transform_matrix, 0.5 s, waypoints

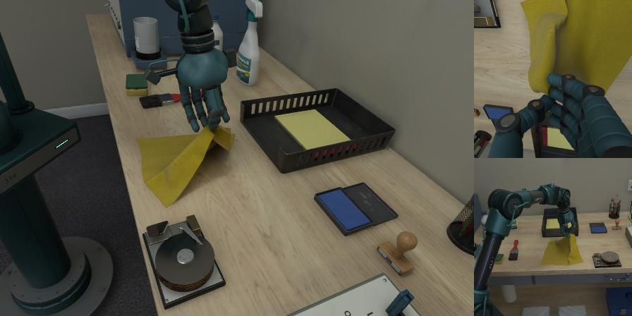R 675 76 137, 19 1 -98, -73 67 -13, 0, tips 0 -9 143, 35 1 145, 12 4 147, -12 1 146, -35 0 145. Camera 897 -433 483, -23 75 -62, 93 36 9
matrix: -0.655 -0.732 0.189 0.675 -0.743 0.669 0.012 0.076 -0.135 -0.132 -0.982 0.137; gripper: 0.000; thumb: 0.000 -0.009 0.143; index: 0.035 0.001 0.145; middle: 0.012 0.004 0.147; ring: -0.012 0.001 0.146; little: -0.035 0.000 0.145

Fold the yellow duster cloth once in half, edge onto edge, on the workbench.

matrix: -0.584 -0.772 0.252 0.652 -0.796 0.606 0.014 0.093 -0.163 -0.192 -0.968 0.167; thumb: 0.000 -0.005 0.141; index: 0.035 0.000 0.145; middle: 0.012 0.001 0.146; ring: -0.012 -0.001 0.145; little: -0.035 -0.001 0.145
